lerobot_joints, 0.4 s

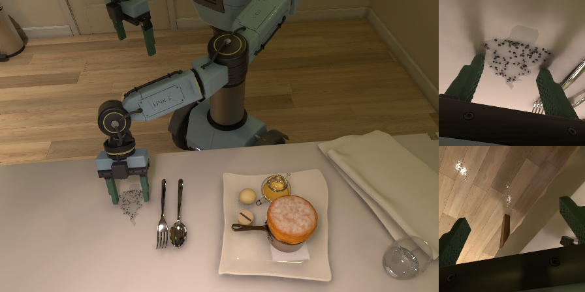R joints 97 4 -74 82 -85 107 -100, 420 40 240, 0 0 -100, 0 100 0, 110. L joints 78 13 -84 37 55 -75 74, 679 253 19, 31 31 -90, -71 71 0, 65. Torso joints 163. Camera 825 687 684, -47 -43 -77, -65 76 -2
{"right_j1.pos": 97.0, "right_j2.pos": 4.2, "right_j3.pos": -74.2, "right_j4.pos": 82.2, "right_j5.pos": -85.0, "right_j6.pos": 107.0, "right_j7.pos": -100.2, "right_grip.pos": 100, "left_j1.pos": 78.1, "left_j2.pos": 13.1, "left_j3.pos": -83.9, "left_j4.pos": 37.3, "left_j5.pos": 55.3, "left_j6.pos": -74.7, "left_j7.pos": 74.3, "left_grip.pos": 59, "t1.pos": 162.6}

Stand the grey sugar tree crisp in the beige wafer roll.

{"right_j1.pos": 97.0, "right_j2.pos": 4.2, "right_j3.pos": -74.2, "right_j4.pos": 82.2, "right_j5.pos": -85.0, "right_j6.pos": 107.0, "right_j7.pos": -100.2, "right_grip.pos": 100, "left_j1.pos": 77.2, "left_j2.pos": 15.9, "left_j3.pos": -84.2, "left_j4.pos": 46.7, "left_j5.pos": 53.9, "left_j6.pos": -77.8, "left_j7.pos": 80.2, "left_grip.pos": 59, "t1.pos": 162.6}
